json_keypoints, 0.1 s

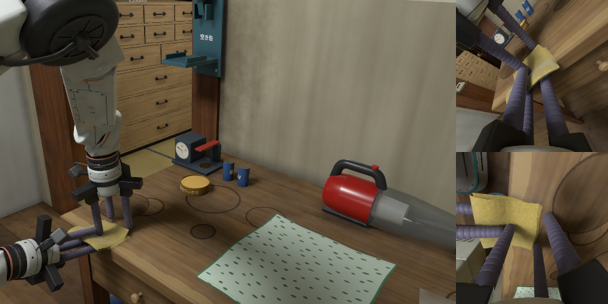R 600 -128 18, 6 1 -100, 50 87 4, 58. L 540 -129 6, 97 0 -26, -13 -87 -48, 27. Camera 163 -762 529, 74 54 -40, 60 -80 4
{"right": {"points": [592.6, -128.7, 137.9, 580.6, -162.0, 16.8, 619.4, -94.2, 19.5]}, "left": {"points": [424.0, -129.0, 37.1, 536.8, -149.0, -5.4, 542.8, -108.5, 17.2]}}

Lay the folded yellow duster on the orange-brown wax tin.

{"right": {"points": [592.8, -128.4, 136.9, 580.9, -162.0, 15.8, 619.6, -93.9, 18.4]}, "left": {"points": [423.1, -130.0, 36.4, 537.7, -138.1, 0.3, 540.2, -120.8, 10.0]}}
